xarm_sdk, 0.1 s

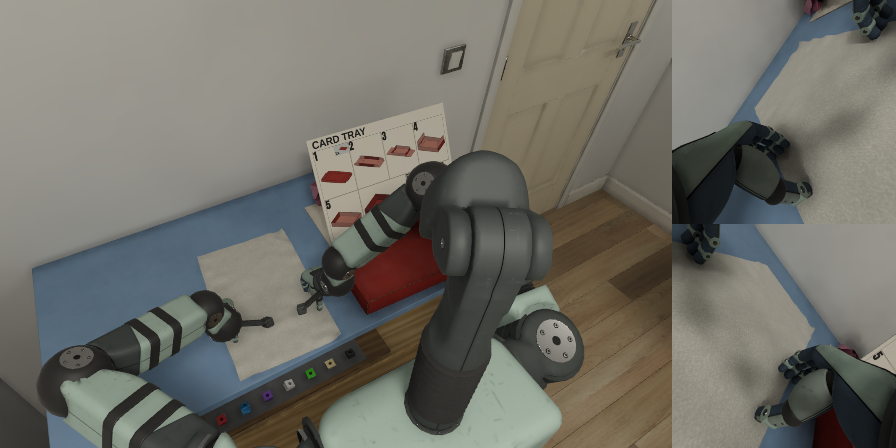R 509 -46 13, 2 0 -100, 100 1 2, 51, tips 12 7 105, 18 70 106, 3 70 105, -11 71 102. L 520 156 13, 3 0 -100, -100 9 -3, 51, tips 12 -7 104, 18 -70 106, 3 -71 105, -11 -71 102. Base. Camera -87 206 911, 62 -33 -71, -47 -88 0
right.set_servo_cartesian([508.8, -46.5, 13.4, 178.9, 0.0, 90.7])
right.set_gripper_position(537)
right.move_thumb(12.5, 6.7, 105.0)
right.move_index(17.7, 70.1, 105.6)
right.move_middle(3.3, 70.4, 105.4)
right.move_ring(-10.7, 71.2, 102.4)
left.set_servo_cartesian([520.0, 156.3, 13.1, -178.1, 0.0, -95.2])
left.set_gripper_position(537)
left.move_thumb(12.2, -7.1, 104.3)
left.move_index(17.8, -70.4, 105.6)
left.move_middle(3.5, -70.8, 105.3)
left.move_ring(-10.9, -71.1, 102.5)
base.move(0.0, 0.0, 0.0)

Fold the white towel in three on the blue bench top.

right.set_servo_cartesian([508.6, -47.0, 4.8, 178.9, 0.0, 90.8])
right.set_gripper_position(526)
right.move_thumb(12.5, 8.4, 105.0)
right.move_index(17.7, 69.1, 105.4)
right.move_middle(3.3, 69.4, 105.4)
right.move_ring(-10.8, 69.6, 102.4)
left.set_servo_cartesian([517.7, 156.5, 1.5, -178.2, 0.2, -95.2])
left.set_gripper_position(528)
left.move_thumb(12.9, -8.0, 104.5)
left.move_index(17.8, -70.2, 105.6)
left.move_middle(3.5, -70.4, 105.3)
left.move_ring(-10.9, -71.4, 102.5)
base.move(0.1, 0.0, 0.0)
